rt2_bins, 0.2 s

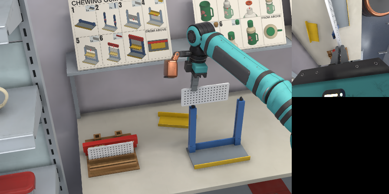R 507 452 359, -3 9 -100, -92 -39 0, 4. Camera -787 335 1168, 81 20 -55, 21 -98 -4

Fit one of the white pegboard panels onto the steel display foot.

0 146 108 133 128 128 128 254
